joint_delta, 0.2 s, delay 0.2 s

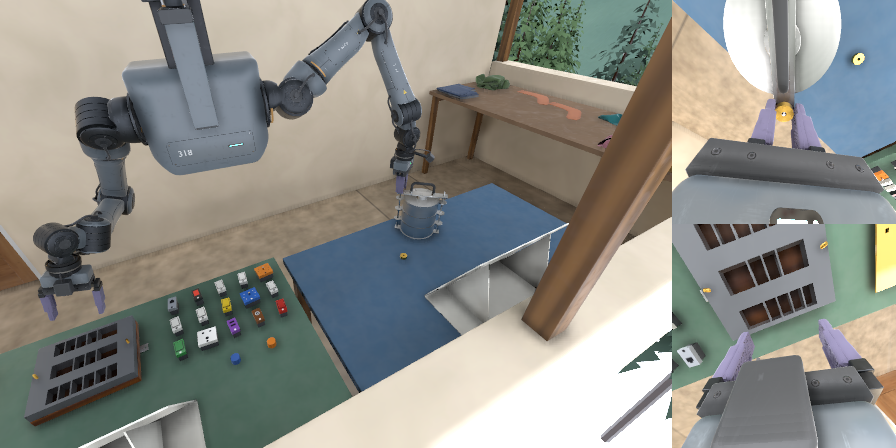R joints -33 16 13 139 51 -103 -51, 249 -427 150, 17 -18 -97, -1 -98 18, 94. L joints 24 129 -90 120 -24 9 -50, 73 618 188, 0 -1 -100, 70 -72 1, 25. Torso joints 508. Base. Camera 1008 37 835, -76 26 -60, 34 94 -3

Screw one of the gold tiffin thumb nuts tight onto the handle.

R501499500499501501498500 L423500522505561499038494 B500500500
